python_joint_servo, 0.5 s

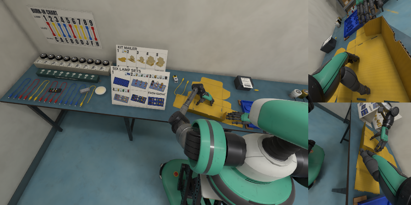R joints 13 69 -37 116 81 -46 -38, 367 -211 840, 1 0 -100, 42 91 0, 30, tips 55 104 74, 27 143 97, 3 154 101, -18 145 97, -40 123 85. L joints 43 11 -36 62 63 -71 -63, 532 23 816, 1 -3 -100, -13 99 -3, 96, tips 15 10 123, 21 -106 124, 4 -106 126, -13 -107 122, -28 -104 102. Torso joints 313. Base. Camera -171 385 1746, 58 4 -82, 13 -99 5
right.servo_j([0.234, 1.204, -0.642, 2.029, 1.415, -0.800, -0.657])
right.gripper.move(0.030)
right.move_thumb(0.055, 0.104, 0.074)
right.move_index(0.027, 0.143, 0.097)
right.move_middle(0.003, 0.154, 0.101)
right.move_ring(-0.018, 0.145, 0.097)
right.move_little(-0.040, 0.123, 0.085)
left.servo_j([0.743, 0.193, -0.628, 1.087, 1.106, -1.244, -1.097])
left.gripper.move(0.096)
left.move_thumb(0.015, 0.010, 0.123)
left.move_index(0.021, -0.106, 0.124)
left.move_middle(0.004, -0.106, 0.126)
left.move_ring(-0.013, -0.107, 0.122)
left.move_little(-0.028, -0.104, 0.102)
torso.move(0.313)
base.move(0.000, 0.000, 0.000)

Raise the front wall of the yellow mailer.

right.servo_j([0.349, 1.104, -0.642, 1.863, 1.555, -0.978, -0.933])
right.gripper.move(0.031)
right.move_thumb(0.056, 0.104, 0.074)
right.move_index(0.027, 0.143, 0.098)
right.move_middle(0.004, 0.156, 0.099)
right.move_ring(-0.017, 0.145, 0.098)
right.move_little(-0.039, 0.123, 0.085)
left.servo_j([0.746, 0.185, -0.641, 1.058, 1.093, -1.245, -1.097])
left.gripper.move(0.086)
left.move_thumb(0.017, 0.007, 0.124)
left.move_middle(0.005, -0.100, 0.128)
